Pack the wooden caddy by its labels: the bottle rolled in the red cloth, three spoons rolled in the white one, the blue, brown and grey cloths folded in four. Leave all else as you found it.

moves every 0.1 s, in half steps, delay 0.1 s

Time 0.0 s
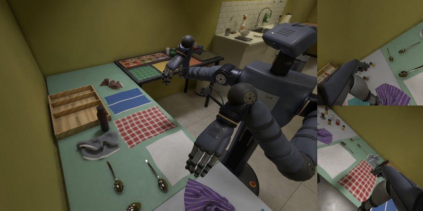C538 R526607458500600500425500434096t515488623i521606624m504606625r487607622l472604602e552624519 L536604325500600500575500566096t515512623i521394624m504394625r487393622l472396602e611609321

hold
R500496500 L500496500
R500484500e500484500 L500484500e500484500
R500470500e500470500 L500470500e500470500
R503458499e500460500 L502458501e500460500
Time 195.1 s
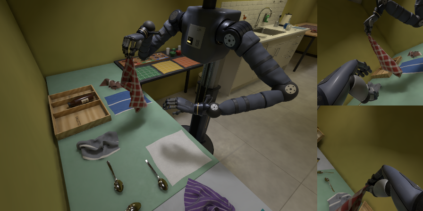C538 R465569449472582450461443428000t513542625i520551626m503551626r488547622l472549609e475599548 L518627414434570529570571488055t515488624i521418626m504418625r487417622l473416609e640587397

R495500502500476500500 L496502498516496495500
R495500502500478500500 L496502500516498495500e495508502
R496500503500478500500 L496504500516498495500
R495500504498476499500 L496504500516498495500
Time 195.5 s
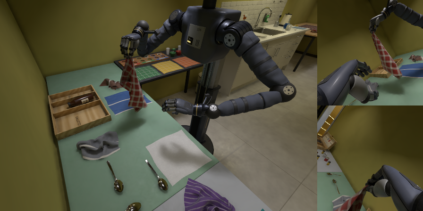C538 R465569450481582446474443422000t513542625i520551626m503551626r488547622l472549609e472596555 L517628414436568536573569498055t515488624i521418626m504418625r487417622l473416609e639589398

R495500504498476499500 L493504501516498495500
R494500503500478500500 L492504503516498495500e494514508
R495500502500478500500 L493504501518496496500
R496500503500476500500 L493506501518496496500
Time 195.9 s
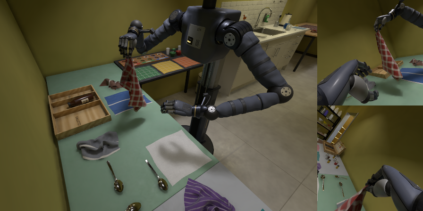C538 R464569450491582443488443419000t513542625i520551626m503551626r488547622l472549609e471592560 L515629414438565544575565509055t515488624i521418626m504418625r487417622l473416609e638591399

R496500503500476500500 L492506503515498497500
R495500502500478500500 L490506502515498497500
R495502502500478500500 L490506502516498495500e490514506
R495502502500478500500 L490508502516498495500
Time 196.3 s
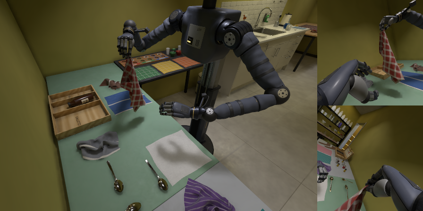C538 R463570451501582443503443418000t513542625i520551626m503551626r488547622l472549609e469589562 L513630415439561551577561518055t515488624i521418626m504418625r487417622l473416609e636593400

R496500500500478500500 L490508502516496495500
R497498501498476499500 L489506503516496495500
R497500501499476497500 L490508502516498495500e489516508
R495500502500478500500 L489510503516498495500
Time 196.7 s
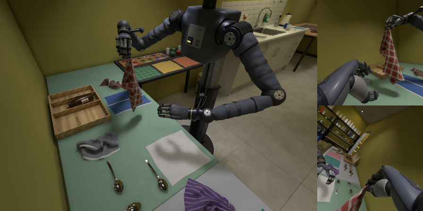C538 R463570451512582444517442420000t513542625i520551626m503551626r488547622l472549609e467588560 L511631416440557557579555527055t515488624i521418626m504418625r487417622l473416609e633596401

R496500500500478500500 L489508503518498496500
R497500501500478500500 L487508502518498496500
R497502501500478500500 L487508502516496495500e488516510
R496500500500476500500 L487510502516496495500e489518512
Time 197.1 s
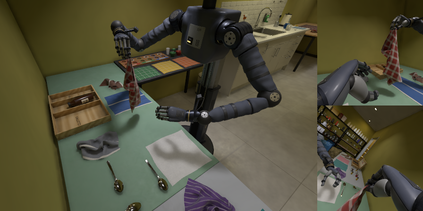C538 R462570451521582446531442424000t513542625i520551626m503551626r488547622l472549609e466587556 L508633417441551563580548536055t515488624i521418626m504418625r487417622l473416609e631599402

R496500500502476501500 L489510503515498497500e488516510
R497500501502478501500 L487510504515498497500e486514509
R497502501500478500500 L487510504516496495500e486514509
R496502500500478500500 L487510504516496495500e486512509
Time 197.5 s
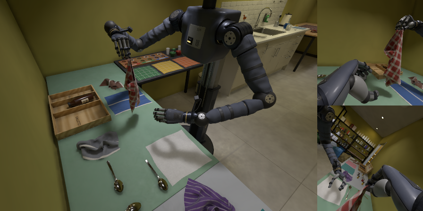C538 R462570451530582451544443431000t513542625i520551626m503551626r488547622l472549609e464586550 L505635417441545568581541543055t515488624i521418626m504418625r487417622l473416609e628603404

R498502499500478500500 L487510504516498495500e486514509
R497500501500478500500 L487510504516498495500e486514510
R497504501500484500500 L485512503519496494500e485516512
R497506501502490501500 L485516503521496495500e483520516
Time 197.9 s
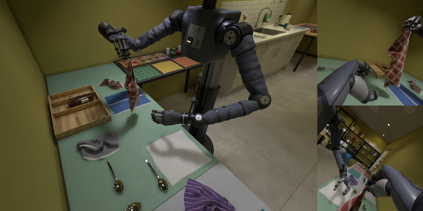C538 R461570452537582456554442438000t513542625i520551626m503551626r488547622l472549609e463584544 L502638418441538572581531550055t515488624i521418626m504418625r487417622l473416609e624606406

R497512501503494499500 L483516507521498495500e480522521
R497514501500494500500 L480518508522498493500e477522522
R498520499500494500500 L476520508522496493500
R500522500500494500500 L476522508522496493500
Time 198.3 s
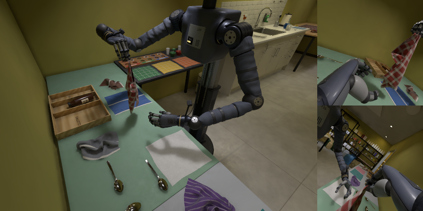C538 R461574452539582458557443441000t513542625i520551626m503551626r488547622l472549609e463584542 L498641420441528576581519556055t515488624i521418626m504418625r487417622l473416609e619611411

R497524501500494500500 L476524508521496495500e472522524
R497526501500494500500 L475524509521496495500e471522525
R500524500500494500500 L477522510519496494500e474516516
R500520500500496500500 L480520508516498495500e477510510
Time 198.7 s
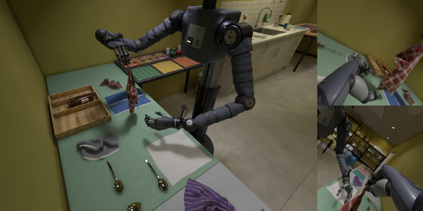C538 R461580452542582460560443444000t513542625i520551626m503551626r488547622l472549609e464585541 L492647422440517578580505560055t515488624i521418626m504418625r487417622l473416609e613615415

R500514500500496500500 L484516505512498495500
R500510500 L489510503508498497500
hold
hold
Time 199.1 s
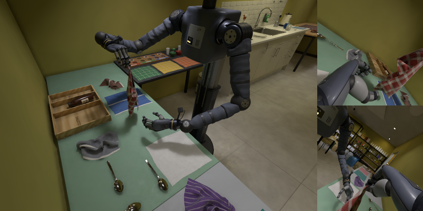C538 R461582452542582461560442445000t513542625i520551626m503551626r488547622l472549609e464586541 L490648423440513579579500561055t515488624i521418626m504418625r487417622l473416609e610616417

L500500500
R500500500
hold
hold
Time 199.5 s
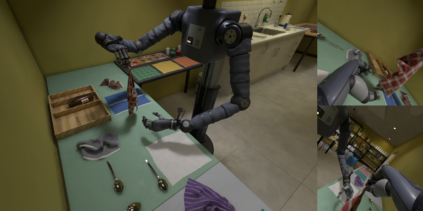C538 R461582452542582461560443445000t513542625i520551626m503551626r488547622l472549609e464586541 L490649423440513579579501561055t515488624i521418626m504418625r487417622l473416609e610616417

hold
hold
hold
hold
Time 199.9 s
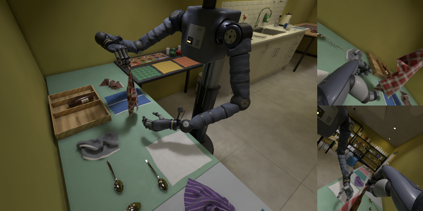C538 R461582452542582461560443445000t513542625i520551626m503551626r488547622l472549609e464586541 L490648423440513579579501561055t515488624i521418626m504418625r487417622l473416609e610616417

hold
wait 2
L488500498500506500500t500495500i500505500m500505500r500505500l500504500
L472500497501514498500
L457500500503524499500t500499500i500501500m500501500r500505500l500504500
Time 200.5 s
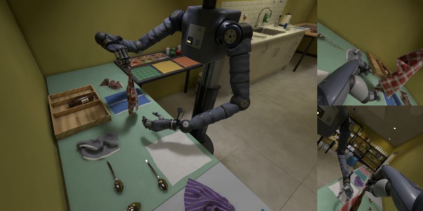C538 R461582452542582461560443445000t513542625i520551626m503551626r488547622l472549609e464586541 L488648423442513581581501558050t515486624i521421626m504420625r487420622l473418610e606616414

L448502500502530501500t500492499i500504499m500502499
L449502503502530501500t500499500i500502500m500502500
L453500507500530500500t500493500i500505500m500503500
L457500514500532500500t500502500i500499500m500501500
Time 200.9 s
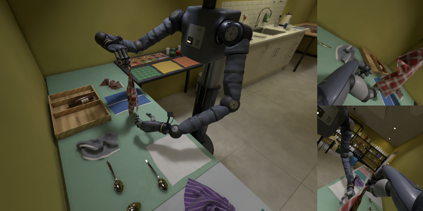C538 R460582452542582461560443445000t513542625i520551626m503551626r488547622l472549609e464586541 L478649424461512591592500539042t515481624i521424625m504423625r487423622l473421609e586613409

L462500516500532500500t500502500i500499500
L468502522500528500500
L474502525501524498500
L480502530501516498500
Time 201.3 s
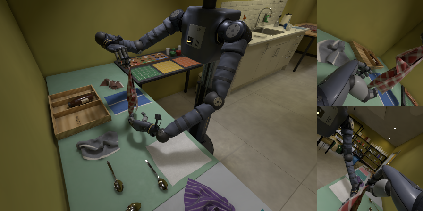C538 R460582452542582461560443445000t513542625i520551626m503551626r488547622l472549609e464586541 L470649429485510598599500515044t515482624i521424625m504424625r487423622l473421609e565608410

L485502533
L491504538
L495504540
L498504539e515512506
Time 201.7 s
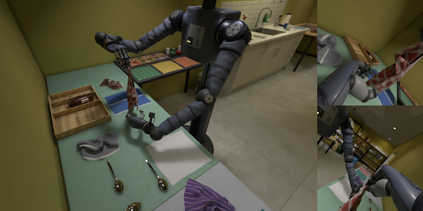C538 R461582452542582461560443445000t513542625i520551626m503551626r488547622l472549609e464586541 L468650437488510599599499512044t515482624i521424625m504424625r487423622l473421609e563609413

L501504537e518510505
L504504527
L503502520
hold
